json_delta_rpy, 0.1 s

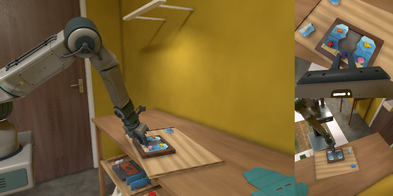R 637 32 49, 49 21 -85, 40 -92 1, 21. Camera 212 -793 423, 48 86 -17, 87 -49 -4

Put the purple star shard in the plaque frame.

{"arm": {"position": {"x": -0.1, "y": -0.5, "z": -1.3}, "grip": 0.00}}
